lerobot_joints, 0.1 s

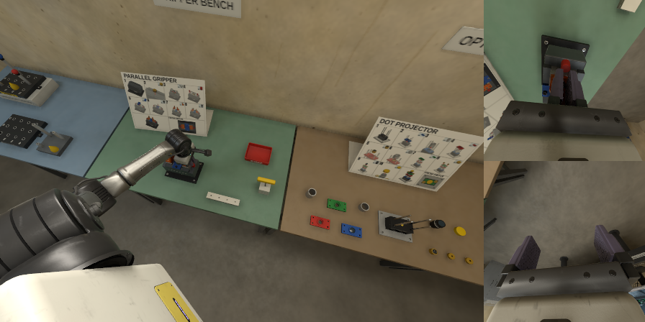R joints -32 103 7 120 88 -63 35, 368 -456 409, 0 0 -100, 0 -100 0, 94. L joints -15 36 6 94 -143 82 118, 313 490 130, 0 0 -100, -86 -51 0, 9. Torso joints 673. Base. Head 45 64. Camera 204 44 941, 31 31 -90, 71 -71 0
{"right_j1.pos": -31.7, "right_j2.pos": 103.4, "right_j3.pos": 7.5, "right_j4.pos": 120.2, "right_j5.pos": 87.6, "right_j6.pos": -62.8, "right_j7.pos": 35.4, "right_grip.pos": 100, "left_j1.pos": -14.6, "left_j2.pos": 36.2, "left_j3.pos": 5.9, "left_j4.pos": 94.2, "left_j5.pos": -143.2, "left_j6.pos": 82.1, "left_j7.pos": 118.2, "left_grip.pos": 9, "t1.pos": 672.8, "forward.pos": 0.0, "left.pos": 0.0, "turn_left.pos": 0.0, "pan.pos": 44.9, "tilt.pos": 64.1}

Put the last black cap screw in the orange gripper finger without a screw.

{"right_j1.pos": -31.7, "right_j2.pos": 103.4, "right_j3.pos": 7.5, "right_j4.pos": 120.2, "right_j5.pos": 87.6, "right_j6.pos": -62.8, "right_j7.pos": 35.4, "right_grip.pos": 100, "left_j1.pos": -14.6, "left_j2.pos": 36.2, "left_j3.pos": 5.9, "left_j4.pos": 94.2, "left_j5.pos": -143.2, "left_j6.pos": 82.1, "left_j7.pos": 118.2, "left_grip.pos": 25, "t1.pos": 672.8, "forward.pos": 0.0, "left.pos": 0.0, "turn_left.pos": 0.0, "pan.pos": 44.9, "tilt.pos": 64.1}
